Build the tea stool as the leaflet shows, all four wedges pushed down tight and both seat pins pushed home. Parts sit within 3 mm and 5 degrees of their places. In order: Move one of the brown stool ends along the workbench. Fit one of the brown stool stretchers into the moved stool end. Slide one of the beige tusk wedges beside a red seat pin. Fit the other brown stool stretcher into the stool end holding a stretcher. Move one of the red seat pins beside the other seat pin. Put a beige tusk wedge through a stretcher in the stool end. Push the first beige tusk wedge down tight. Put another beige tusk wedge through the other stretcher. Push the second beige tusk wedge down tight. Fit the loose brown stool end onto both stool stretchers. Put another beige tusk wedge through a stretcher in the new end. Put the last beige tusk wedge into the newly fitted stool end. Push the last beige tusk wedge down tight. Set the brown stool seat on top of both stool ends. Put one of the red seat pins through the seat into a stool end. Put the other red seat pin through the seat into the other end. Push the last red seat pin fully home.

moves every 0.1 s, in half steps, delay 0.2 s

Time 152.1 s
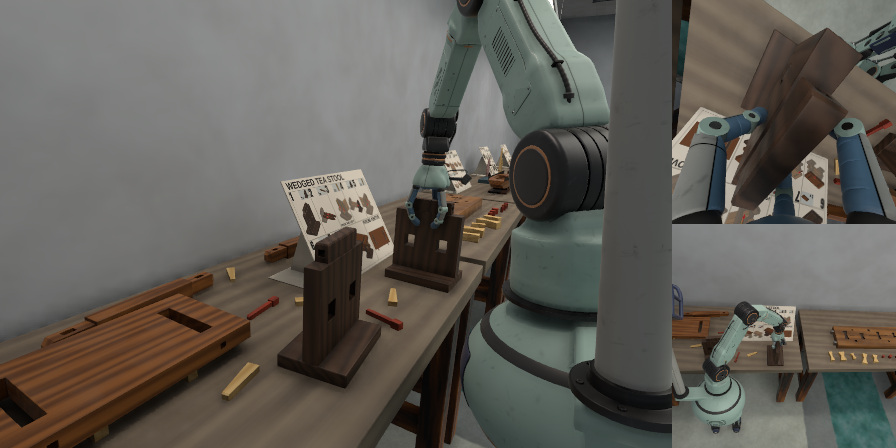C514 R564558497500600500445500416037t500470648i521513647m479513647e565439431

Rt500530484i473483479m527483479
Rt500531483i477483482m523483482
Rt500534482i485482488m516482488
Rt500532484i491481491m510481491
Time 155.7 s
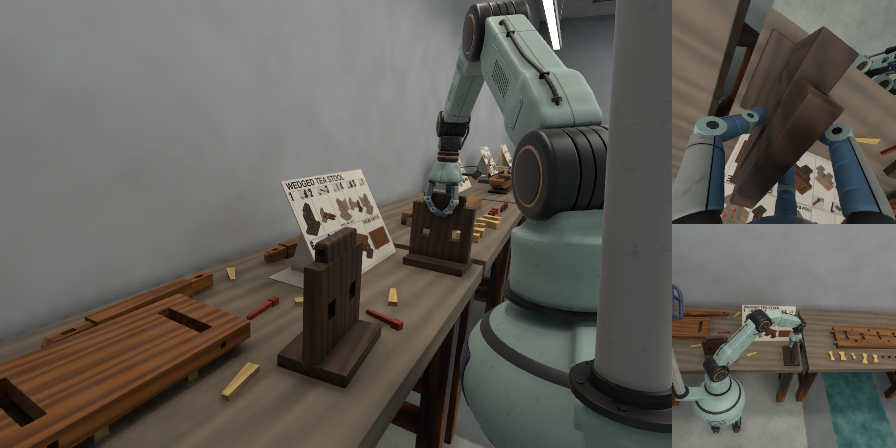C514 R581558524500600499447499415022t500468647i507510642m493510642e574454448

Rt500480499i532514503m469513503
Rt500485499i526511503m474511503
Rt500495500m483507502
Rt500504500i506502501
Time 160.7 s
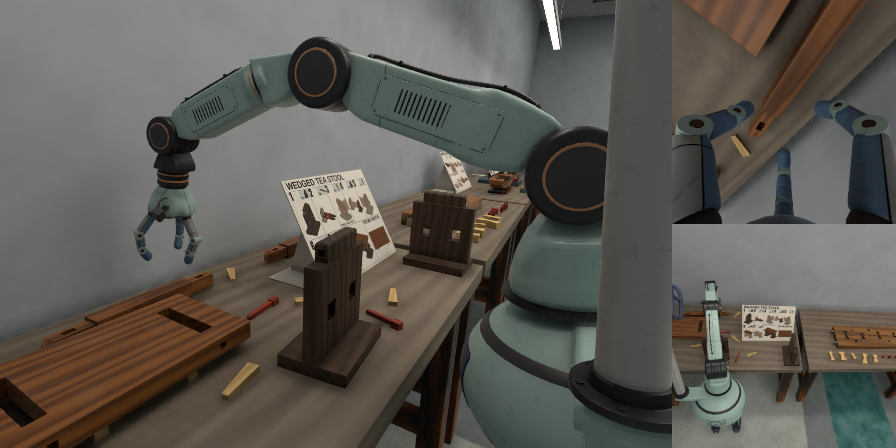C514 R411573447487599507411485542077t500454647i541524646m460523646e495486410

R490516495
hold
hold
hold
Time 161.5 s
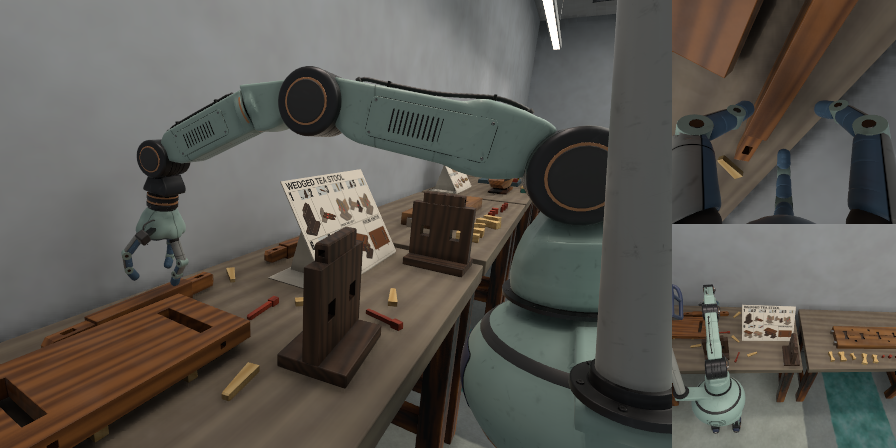C514 R408583445485599507413484546077t500454647i541524646m460523646e493493410

R498538501
R498530501
R498516501
hold
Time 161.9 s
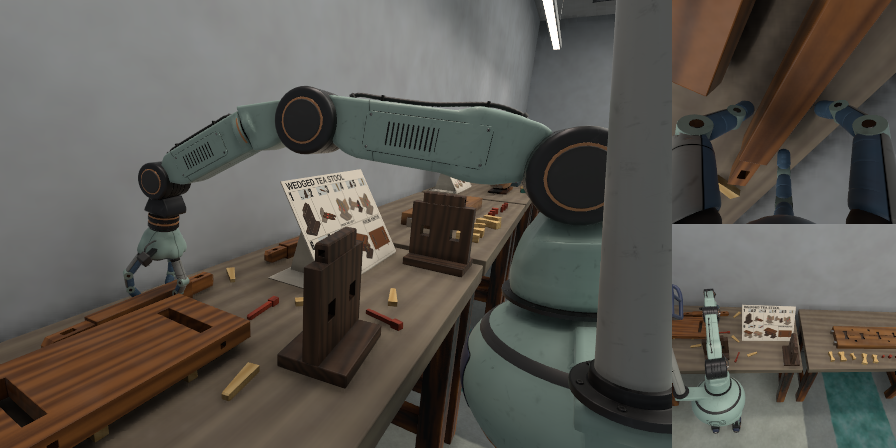C514 R408591445485599507413484546077t500454647i541524646m460523646e492499410

R500500500
hold
Rt500512500i490494500m510494500
hold
Rt500512500i490494500m510494500
Rt500498500i490494500m510494500
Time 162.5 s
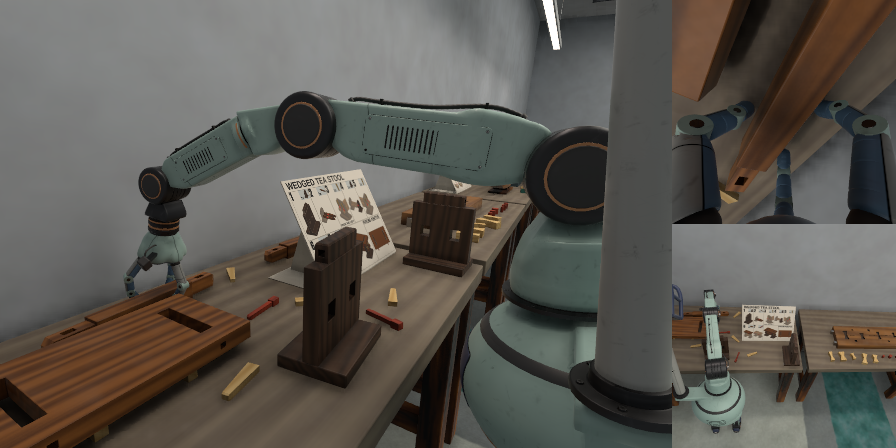C514 R407593445485599507413484546068t500459647i537521646m464521646e492501410

Rt500503499i497498499m503498499
Rt500515495i485491494m516491494
Rt500530489i472484485m529483484
Rt500533486i468481481m533480480
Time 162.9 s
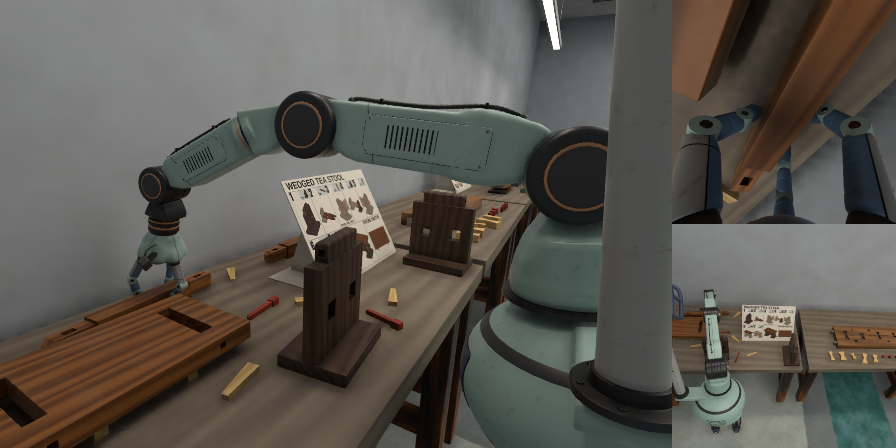C514 R407593445485599507413484546051t500463647i527516646m472516646e492501410

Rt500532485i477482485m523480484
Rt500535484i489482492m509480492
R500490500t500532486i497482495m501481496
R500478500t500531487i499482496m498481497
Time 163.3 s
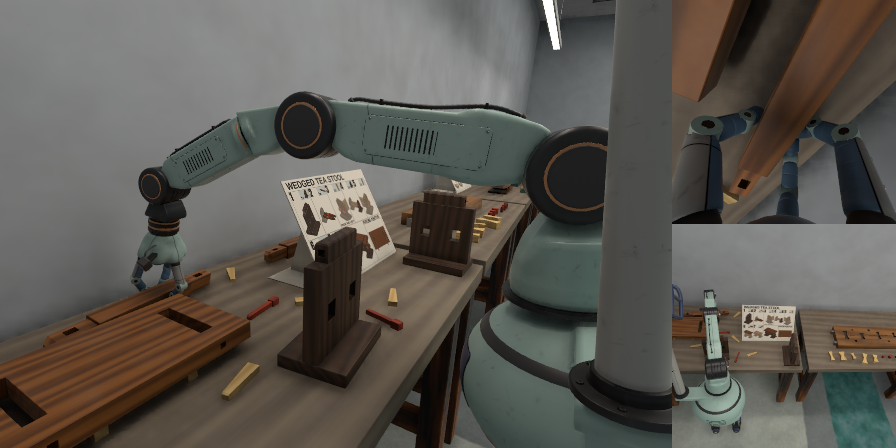C514 R407593445485599507412484546027t500466646i507514639m494514638e492501410

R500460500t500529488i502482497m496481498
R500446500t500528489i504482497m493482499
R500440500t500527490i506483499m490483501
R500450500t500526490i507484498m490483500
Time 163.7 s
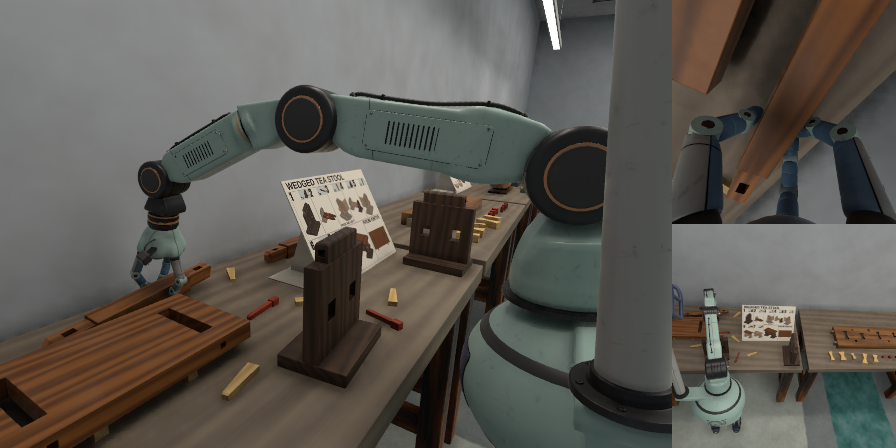C514 R407587445485599507413483546028t500466646i509513641m493514640e493495410

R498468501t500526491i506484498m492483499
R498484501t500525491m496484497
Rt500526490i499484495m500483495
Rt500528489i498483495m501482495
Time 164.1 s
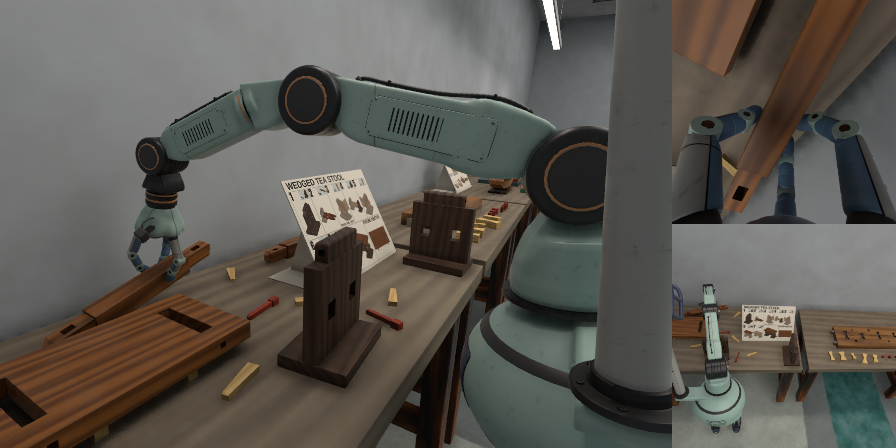C514 R407578445485599507413483545035t500465647i516512644m484513644e494491409

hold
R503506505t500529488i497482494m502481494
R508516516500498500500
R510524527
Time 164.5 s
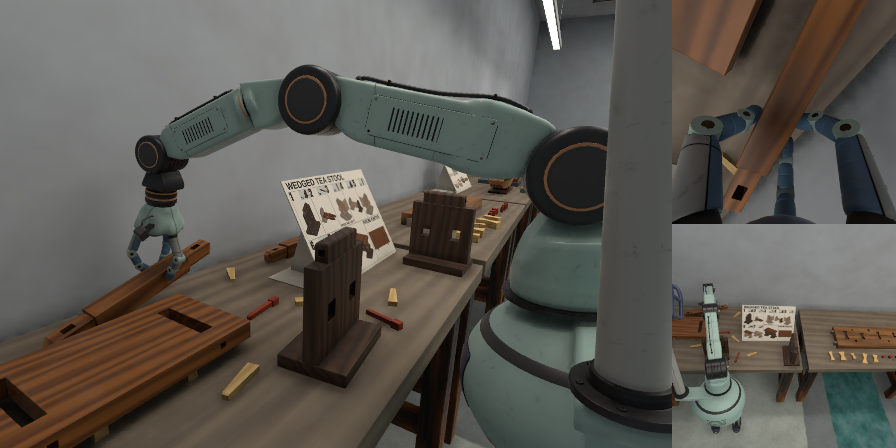C514 R407578445485599507412484546035t500464647i517512643m484513644e494491409

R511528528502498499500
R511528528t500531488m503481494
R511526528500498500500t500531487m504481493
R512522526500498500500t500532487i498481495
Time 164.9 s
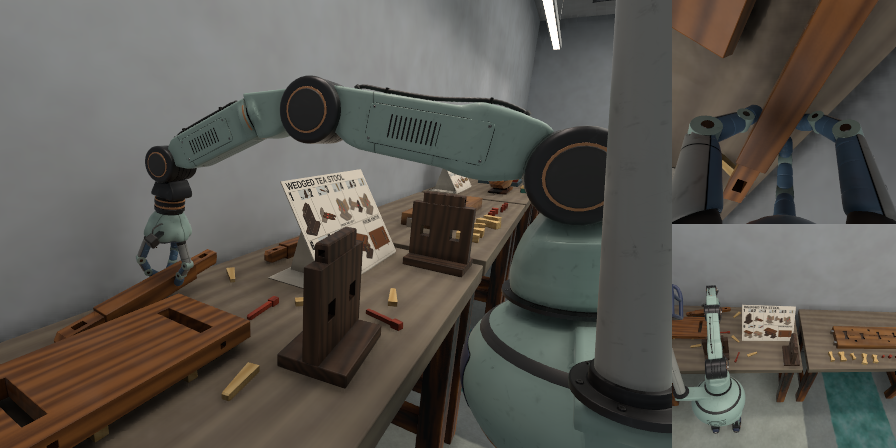C514 R410585452485599507412484544035t500464647i516512643m483512644e494496413

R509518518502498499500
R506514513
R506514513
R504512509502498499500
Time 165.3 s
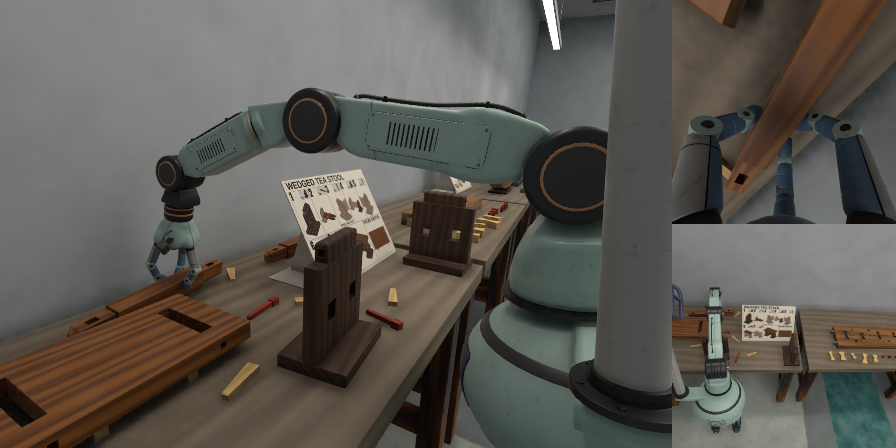C514 R412589456485599506411484543035t500464647i516512643m482512644e495499415

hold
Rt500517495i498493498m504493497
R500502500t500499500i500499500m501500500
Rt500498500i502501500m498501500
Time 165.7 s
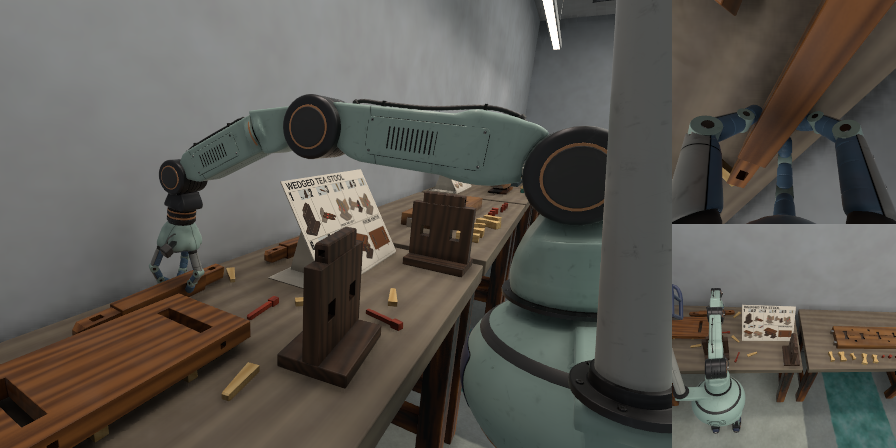C514 R412590457485599506411484543035t500464647i515512643m483512644e495501416

Rt500495500i504501500m496501500
Rt500490500i516506502m484507501
Rt500485499i525510502m477511501
Rt500490499i527511502m482509501
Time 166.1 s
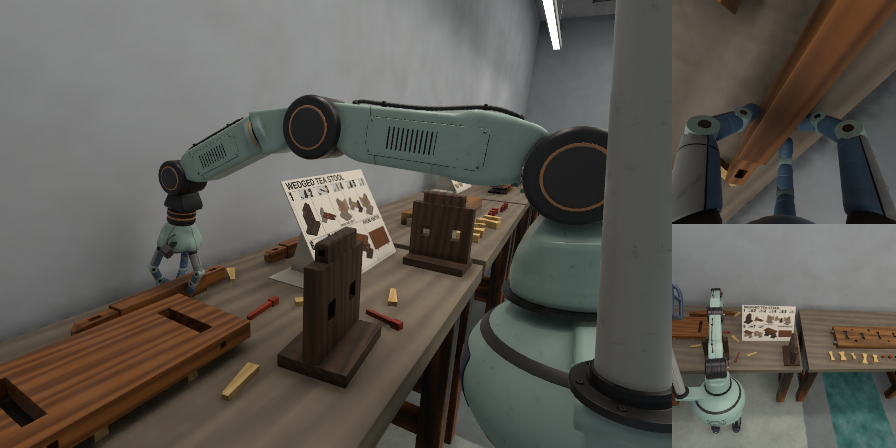C514 R412591457486599507411484542046t500458647i520515643m478515645e495501416

Rt500499500i514506502
Rt500504500i504501501m496501501
Ri498499501
Rt500502500
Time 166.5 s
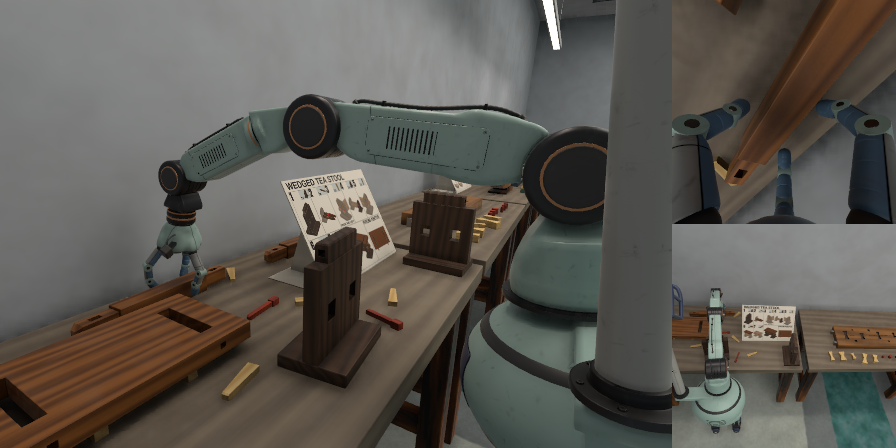C514 R412591457486599507411484542080t500451647i542524646m461523646e495501416

hold
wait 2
R492502484500502500500
R484504468500504500500
R481506463500504500500
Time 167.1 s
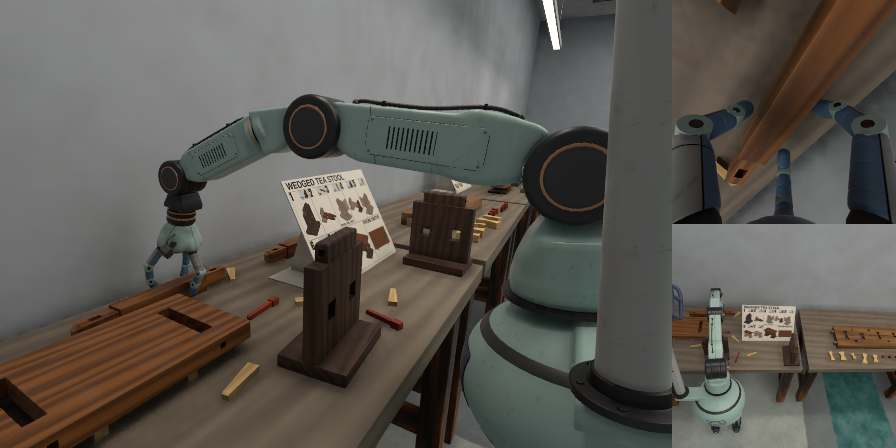C514 R411591456486599507411484543077t500453647i540523647m459523647e494501415

R481506463500504500500
R482508469500504500500
R485508474
R491504487
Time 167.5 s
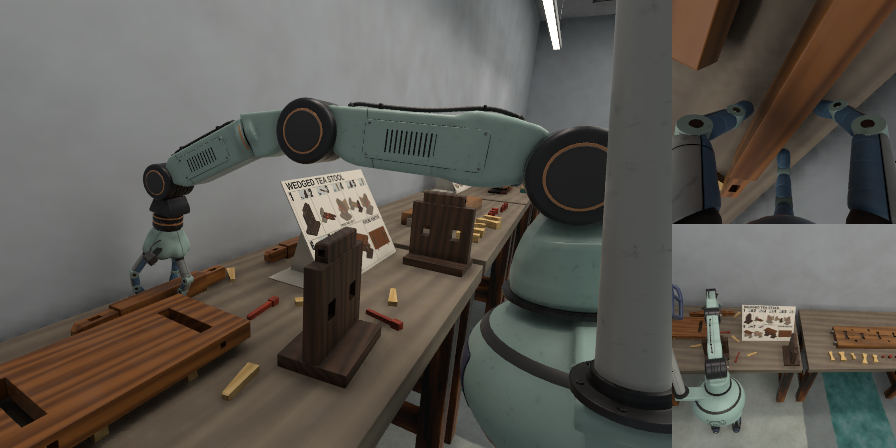C514 R407592448486599507412484546077t500453647i540523647m459523647e492504411

R498500497
hold
Rt500506500i495497500m505497500
Rt500512500i490494500m511494500
Rt500512500i489494500
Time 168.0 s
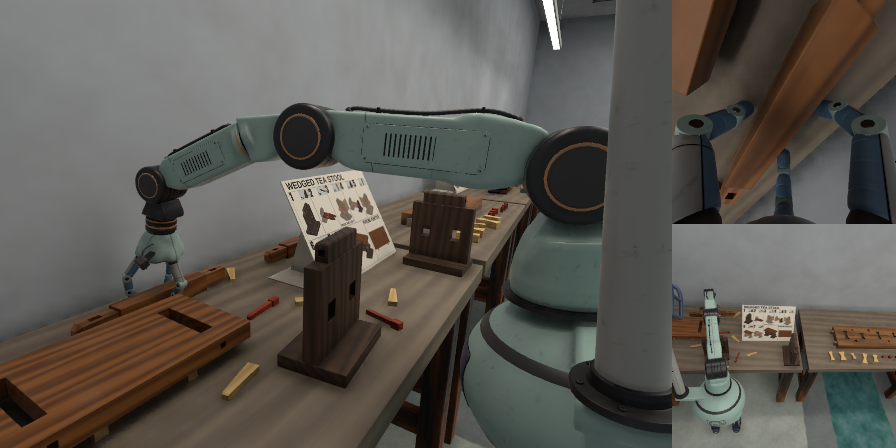C514 R406593446486599507412484546077t500453647i540523647m460523647e492505410

Rt500512500i489494500m511494500
R500500500t500501499i499499499m501499499
Rt500507498i492495497m508495497
Rt500517493i480488490m521488490
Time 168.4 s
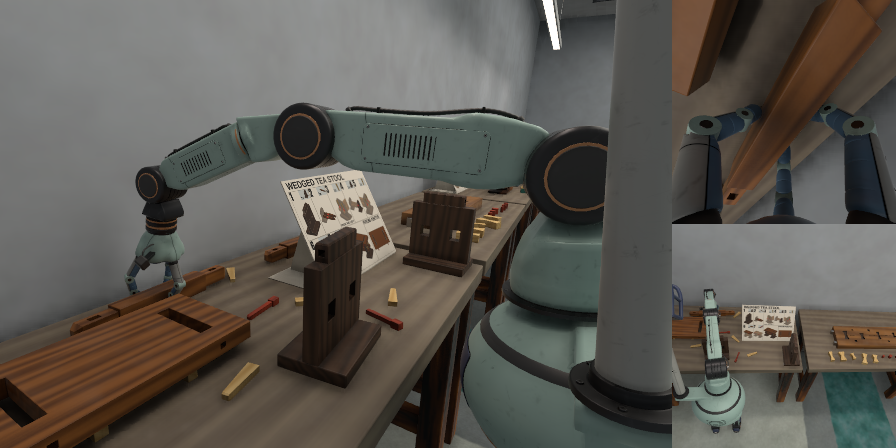C514 R406593446486599507412484546052t500465647i529517647m471517647e492505410

Rt500528488i468481481m533481481
Rt500528488i472482483
Rt500532486i478482485m522481485
R500496500t500533486i488483492m511483492
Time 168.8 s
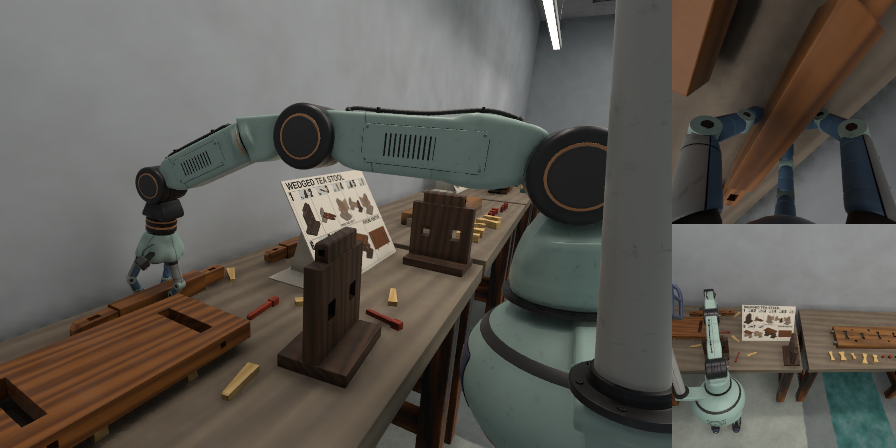C514 R406593446486599507412484546030t500466646i511514639m489514640e492505410

R500484500t500532486i491483493m508482493
R500470500t500531487i493483493m507482493
R501450502t500529488i495483494m505483494
R502436503t500527489i498484495m502484495
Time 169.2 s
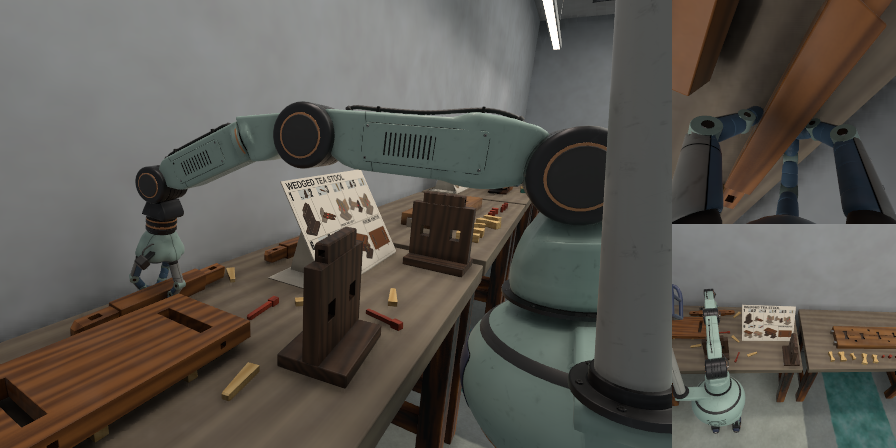C514 R406591446486599507412484546027t500466646i506514639m494514639e492502410

R501440502t500526490i500484496m500484496
R499456498t500525491i501485497m499485497
R499478498t500524492i502485498m498485498
R500490500i503486498m497486498
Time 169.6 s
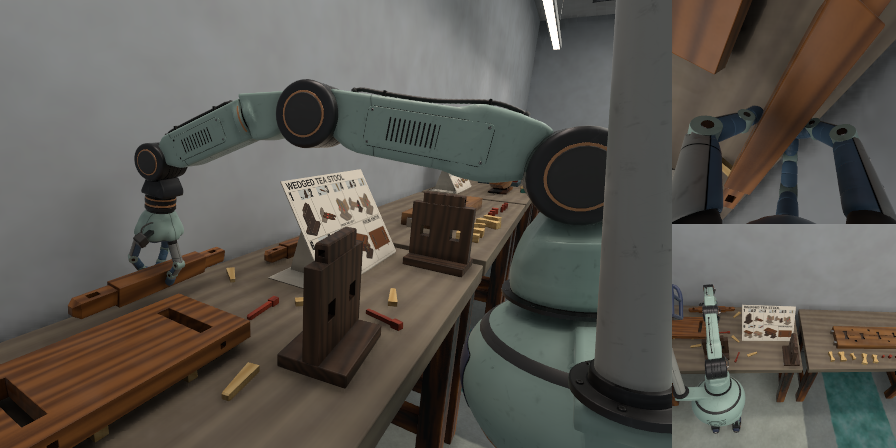C514 R406580447486599507413484546027t500465646i507513640m494513640e493496410

Rt500524492i504486499m496486499
Rt500524492i505487499m495487499
R501494502t500523492i506488500m493488500
R510474512i507488500
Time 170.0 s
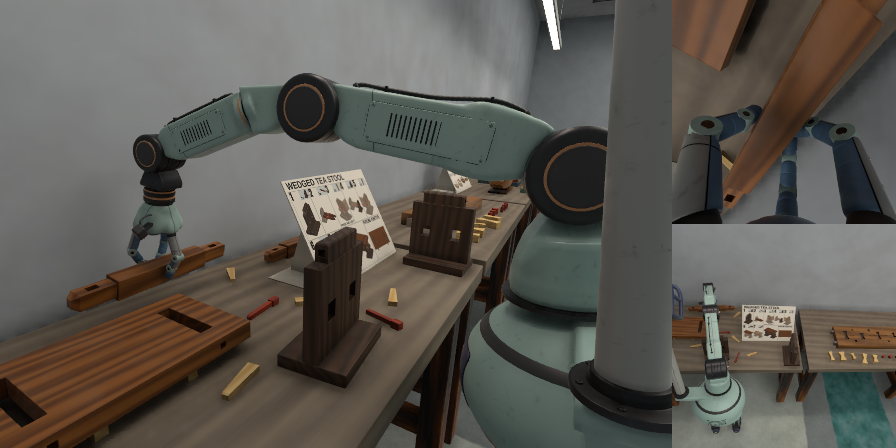C514 R406578446486599507412484546027t500464647i508512640m493512640e493494410

R522450526500502500500t500522492m493488500
R535428539
R544416543499500498500t500523492
R549408542t500524492i503487498m497487498
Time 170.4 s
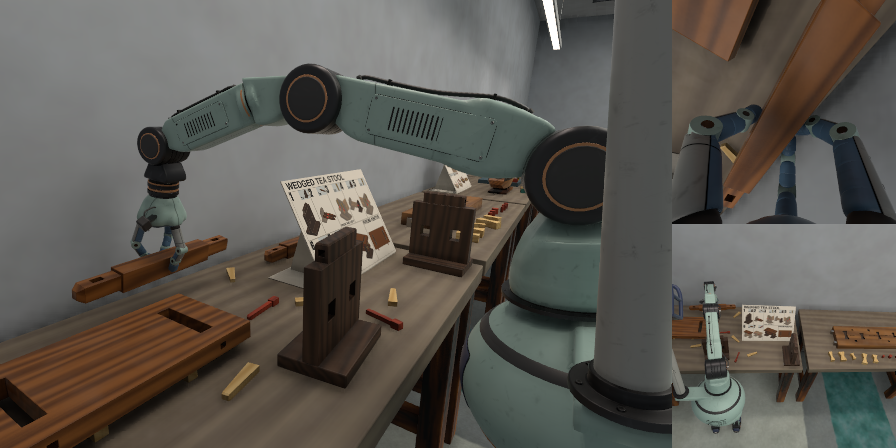C514 R408572449486599508413484546029t500464647i510512641m490512641e495489411

R549406539501500497500t500525491
R554406536
R558410531500500496500
R566410529
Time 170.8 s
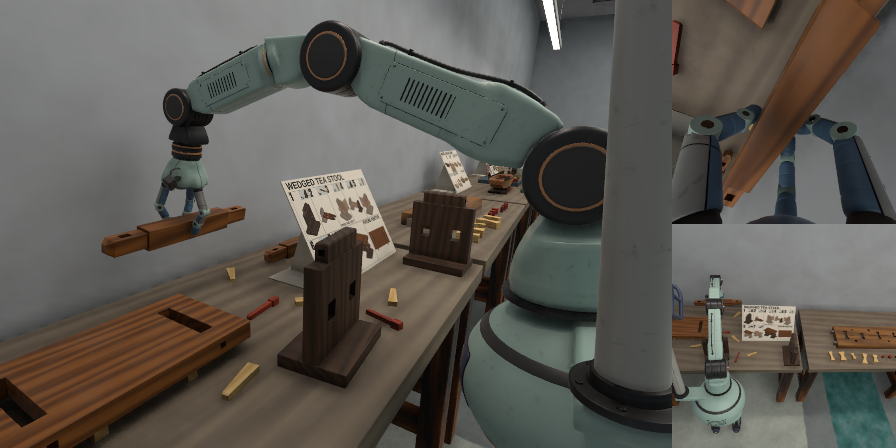C514 R420551460486599508413484546029t500464647i511512641m490512641e505469414

R571412525
R579416523498502497500
R583426518498502494500
R585438517497502492500
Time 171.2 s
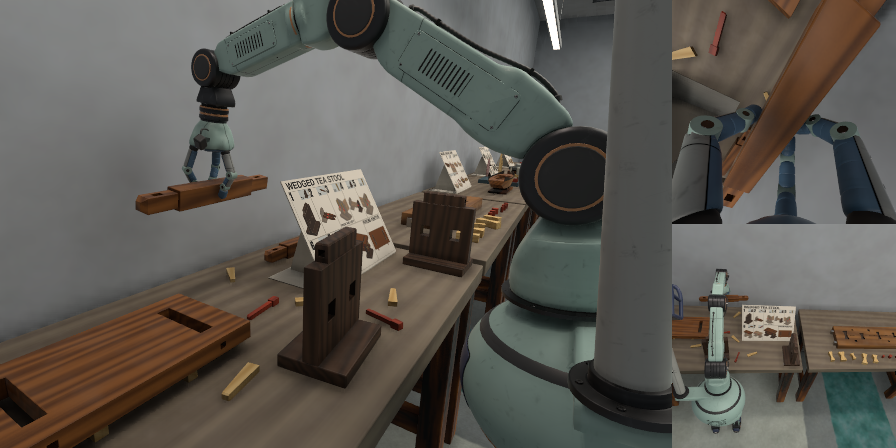C514 R435531466487599508413485546029t500464647i511512642m490512641e517454414

R589452519496502491500i503486498m496486498
R595480529495502489500
R600504537495504489500
R602522544495504492500
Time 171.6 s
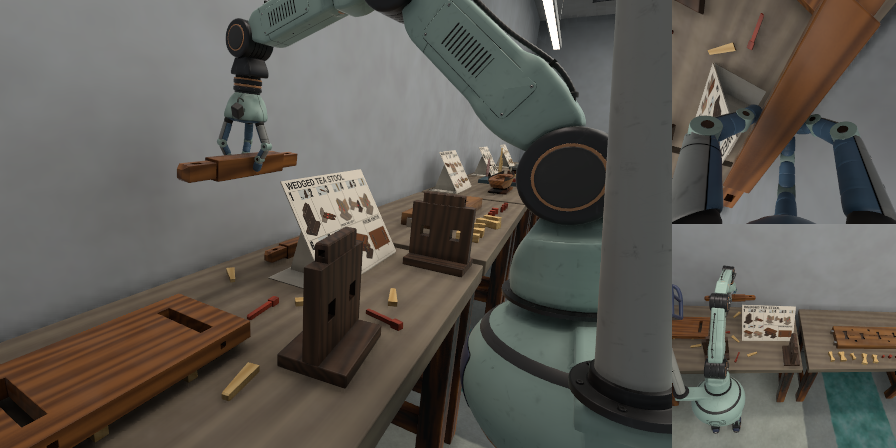C514 R455520470493600506413491548029t500464647i511512642m489512642e528443413

R599530546496504493500
R595534543496504493500
R590536539t500524492i494492495m506491495
R590542532498502497500
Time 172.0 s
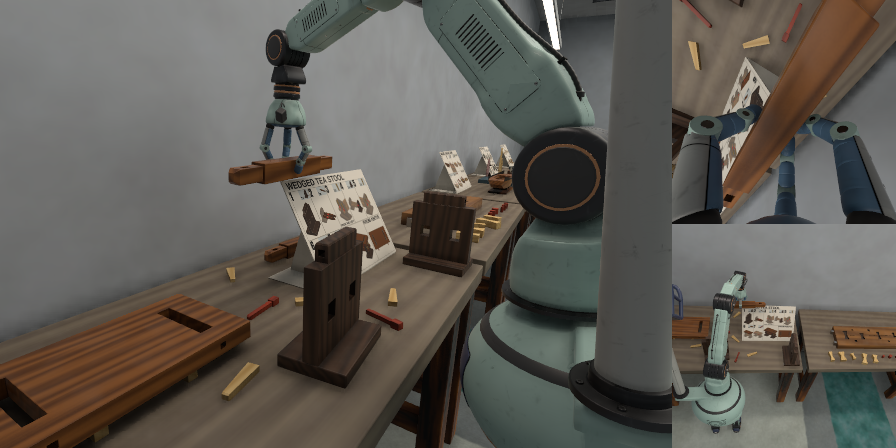C514 R477525479498600502414497551030t500464647i511511642m489511642e536440417

R591550527498502497500
R590556525498502497500
R590558521t500521492i497490496m504490496
R591562515499502498500t500521493i498491497m503491497
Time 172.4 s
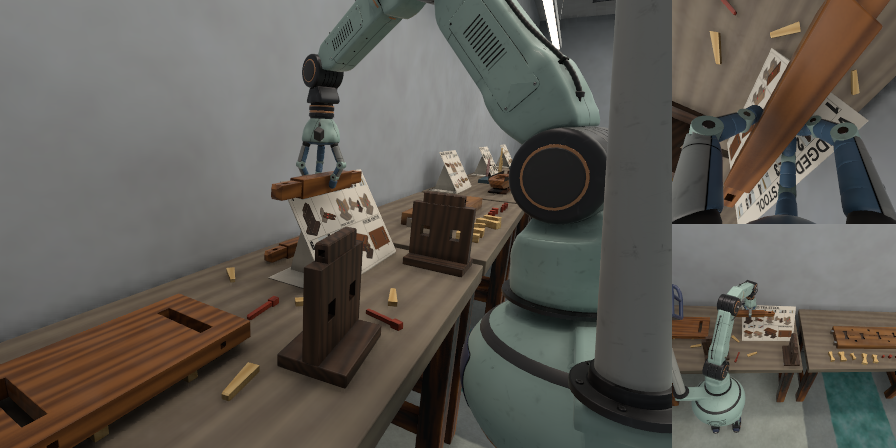C514 R497536486500600500414500552029t500465647i510513641m490513641e542439420

R590564511t500520493m502491497
R591562505
R592558498499502498500
R593554490
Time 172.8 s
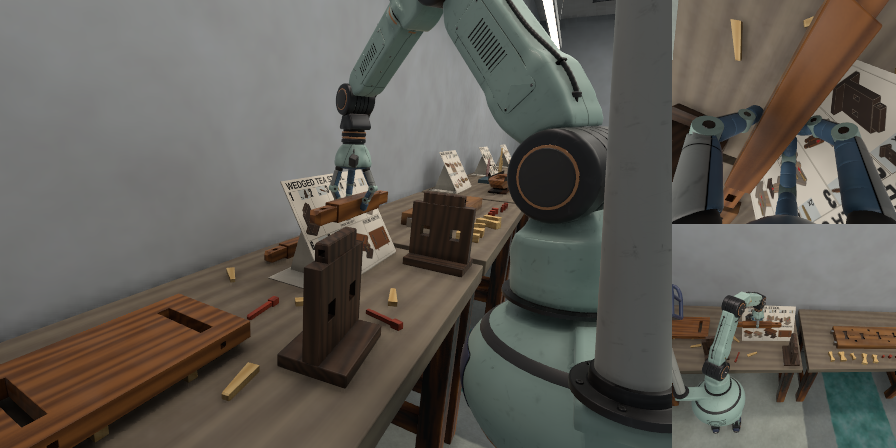C514 R517551489500600499415500553030t500465647i511514641m490514641e548439425

R588550486
R571550492
R554552498
R531544504
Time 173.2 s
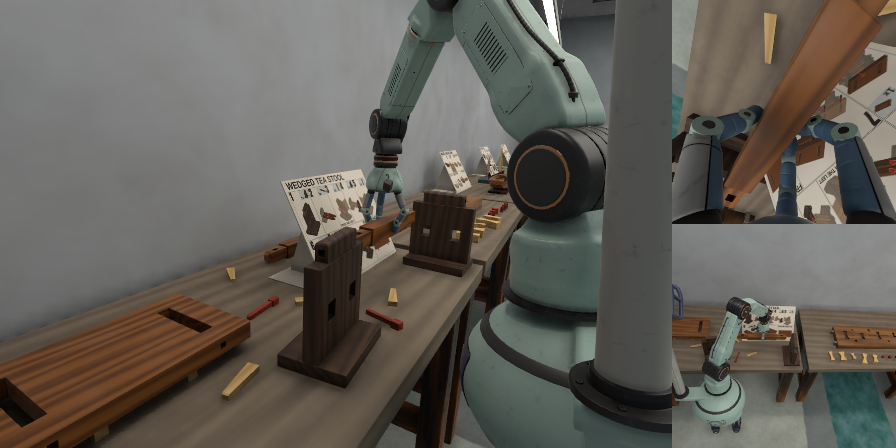C514 R537563487500600499415501553030t500465647i511513641m490514641e553440429

R512530507
R504516502
hold
hold
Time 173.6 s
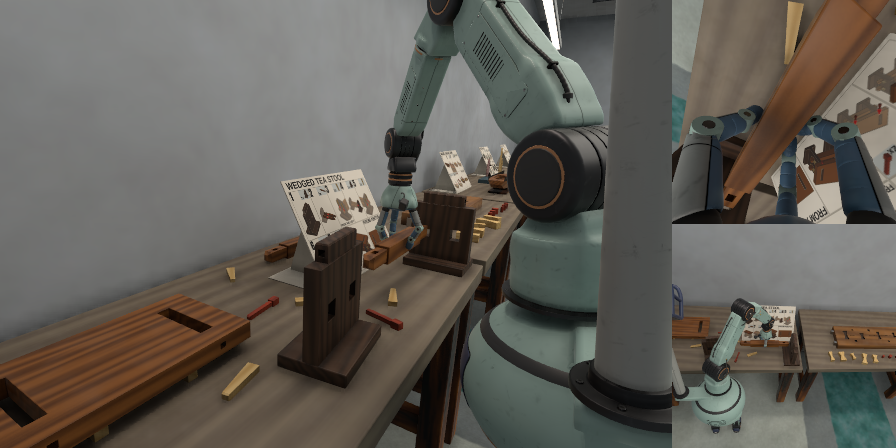C514 R543572488500600499415501553030t500465647i510514641m490514641e554443434

hold
R503498508
R506498513
R509500518
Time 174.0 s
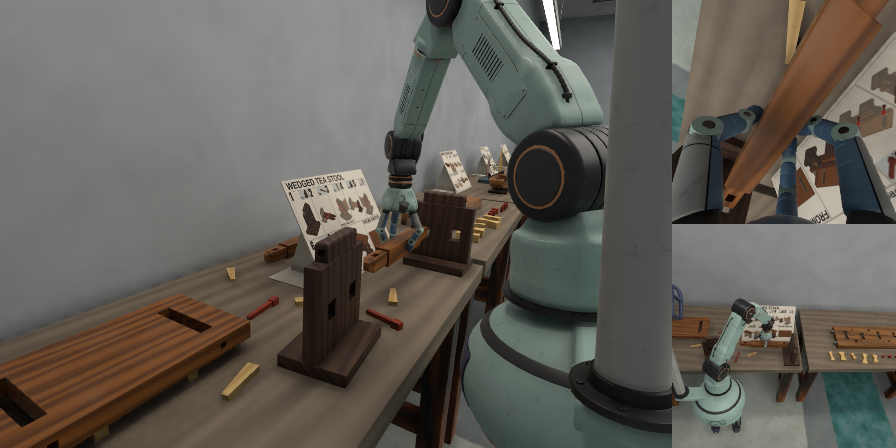C514 R543572489501600499415501553030t500465647i510514641m490514641e554444434

R512500518
R513498520
R515496524
R521498529
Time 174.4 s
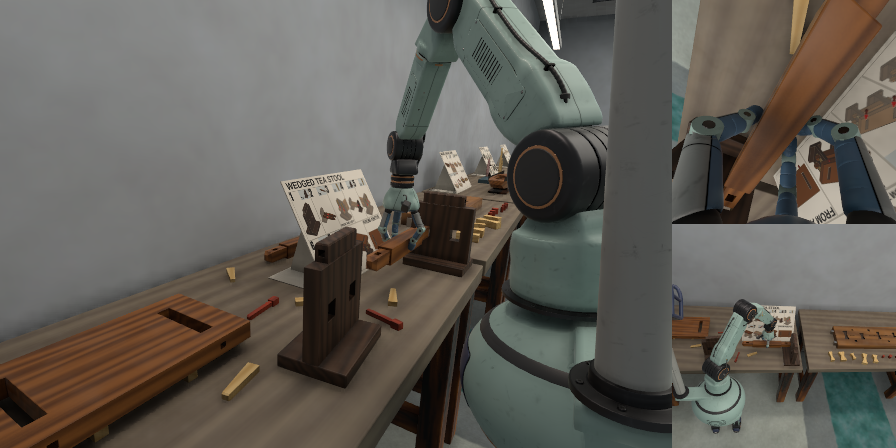C514 R546573493501600499415501553030t500465647i510514641m490514641e555445436

R525498534
R525496539
R525496539i496491497m503490497
R519498533
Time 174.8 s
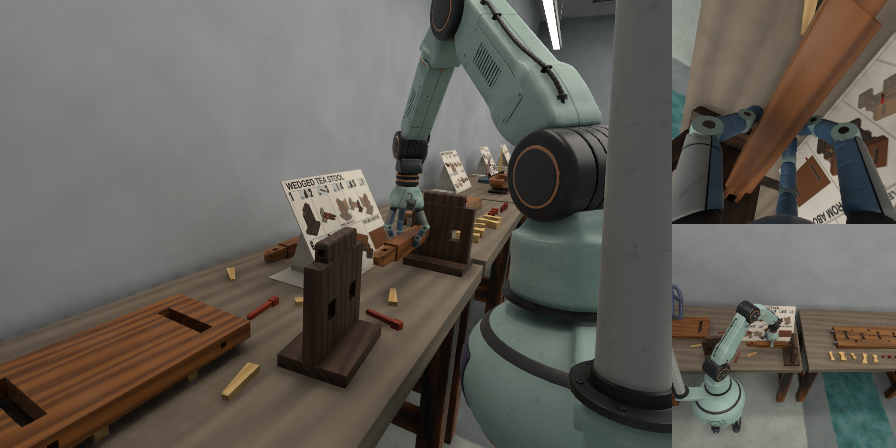C514 R550573499501600499415501553030t500465647i511513641m490514641e557447439

R514500525
R512498518
R511498517
R507498510
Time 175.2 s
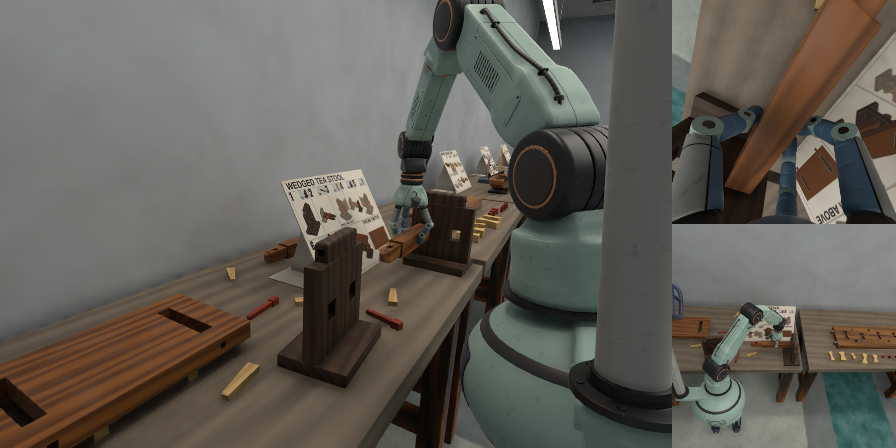C514 R554573507501600499415501553030t500465647i510514641m490514641e560451443

R502498503
Ri497492497m501491498
hold
R501500502t500514496i497495498m502495498
Rt500505499i499498499m500498499
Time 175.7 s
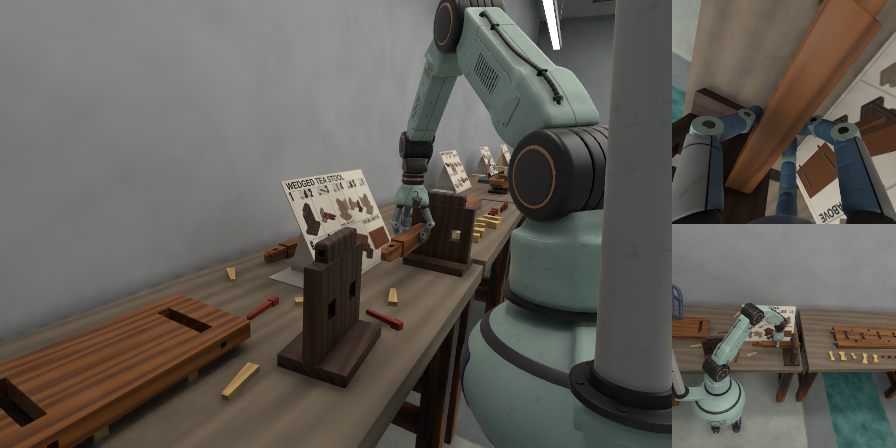C514 R555573508501600499415501553030t500465647i511514642m490514641e560452444

Rt500499500i501500500m499500500
Rt500496500i503501500m497501500
Rt500495499i504501500m495502500
Rt500486499i522509503m477509503
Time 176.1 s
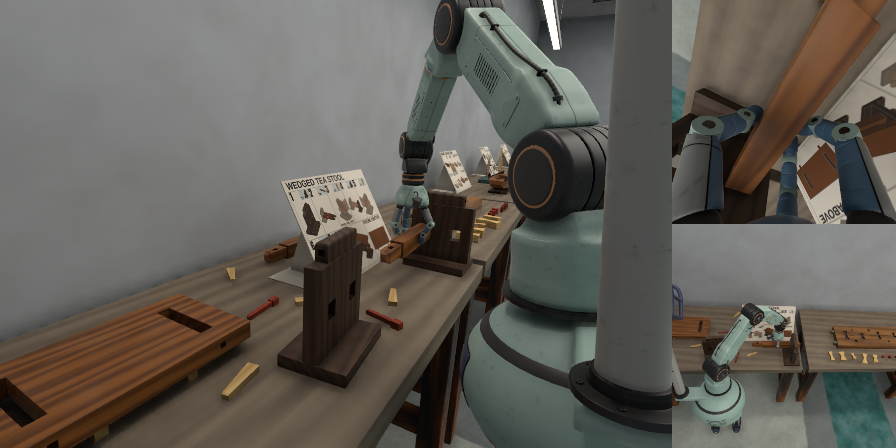C514 R555573508501600499415501553032t500465647i511515642m490515641e560452444

Rt500491500i525508504m474508505
Rt500497500i520505504m479505504
Rt500503500
Rm496499501
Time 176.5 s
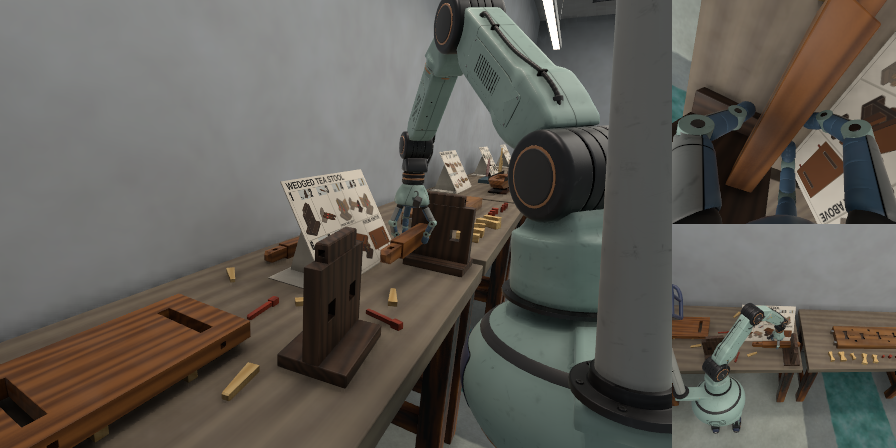C514 R555573508501600499415501553066t500453647i531522645m469522645e560452444

Ri502500500
hold
Ri501500500
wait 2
R501472502
R502444503
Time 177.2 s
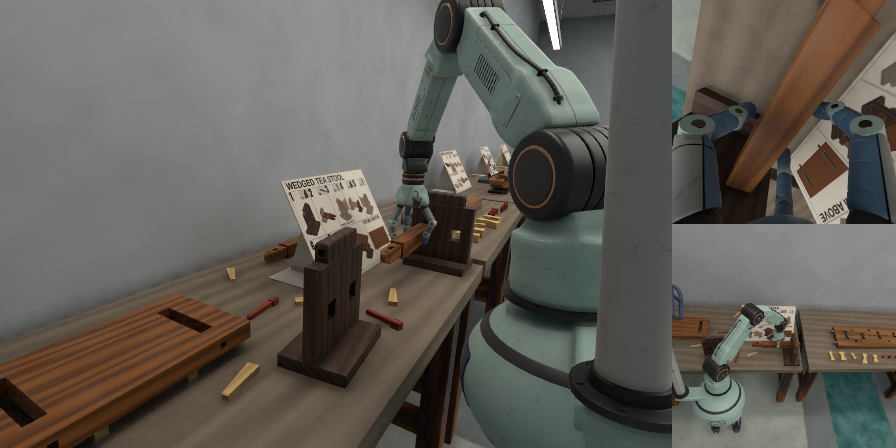C514 R555573508501600499415501553071t500456647i538522646m462522647e560452444

R493424500501490497500
R476420496501478494500
R458424498505466492500
R446438502507456488500
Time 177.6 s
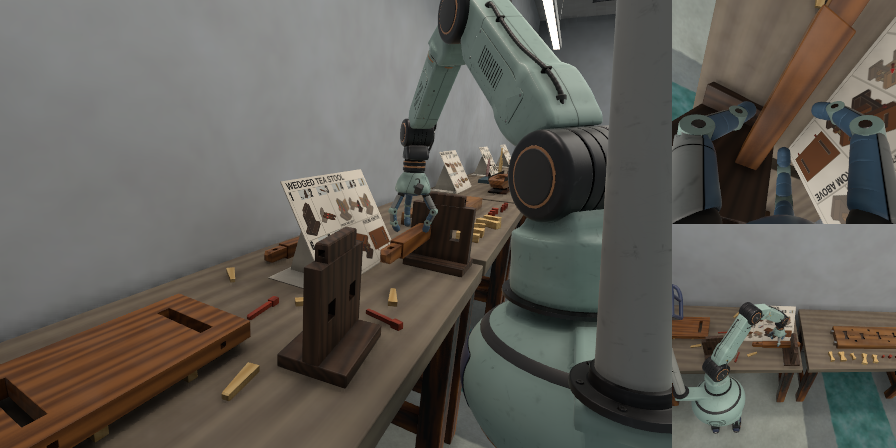C514 R554560508502600500413502549071t500456647i538522646m462522647e560445437

R439446501507452488500
R433448500507452488500
R428450496507452488500
R425452491508452490500
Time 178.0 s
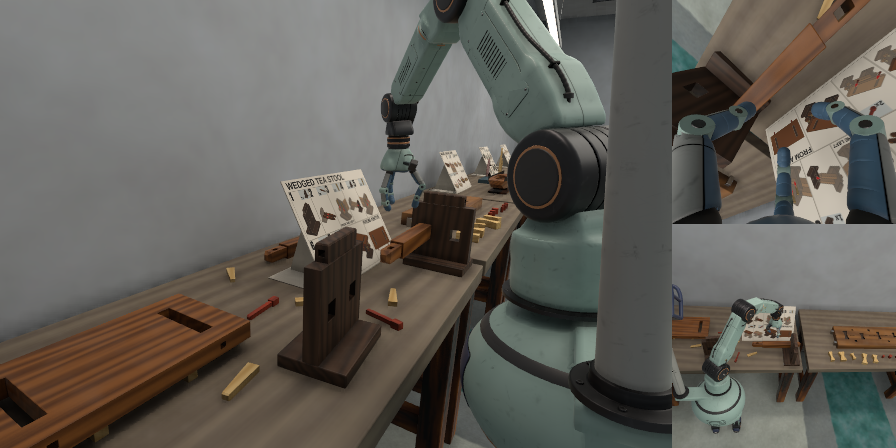C514 R544547508508600505403507522071t500456647i538522646m462522647e556441431

R422452491508452490500
R421452492507452488500
R418454491507452488500
R420456490508454490500
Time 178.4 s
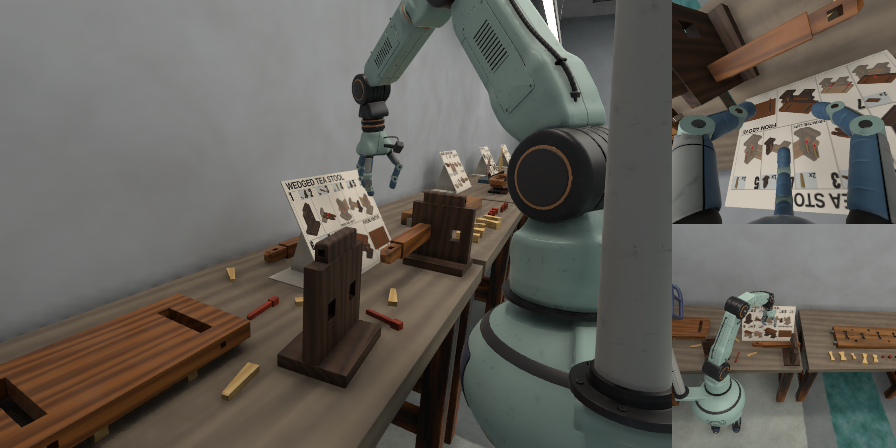C514 R525535507513598517403516482071t500456647i538522646m462522647e548438423

R422460493509454492500
R421468496511452491500
R421476499510452489500
R421482499508452490500t500505500i496497500m505498500
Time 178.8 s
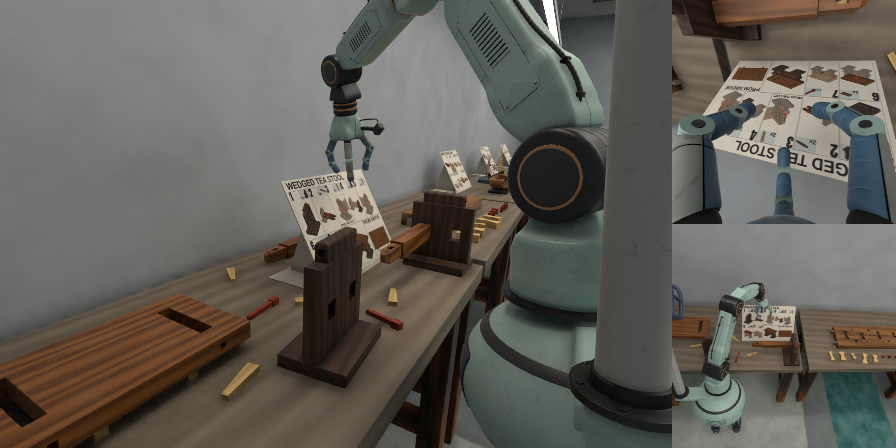C514 R507525505513595528417526450071t500456647i538522646m462522647e543437418

R417486501509452492500
R413490502511454491500t500505500i496497500m505497500
R409496499511452491500i496498499m504497499
R410502497511452491500t500510498i487493497m512492497
